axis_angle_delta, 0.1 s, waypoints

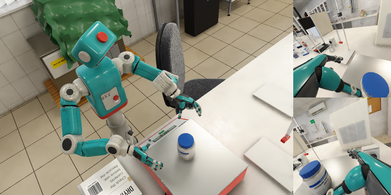R 467 -10 239, 24 92 -31, 97 -25 0, 63, tips 10 -25 70, 14 87 70, 2 88 71, -9 88 68, -20 83 55. L 463 159 307, 49 -30 -82, -53 -85 -1, 63, tips 10 7 81, 16 -68 83, 4 -69 83, -7 -26 43, -14 -26 39. Camera 869 -205 1001, -62 31 -72, 58 80 -16

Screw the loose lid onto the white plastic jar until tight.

done
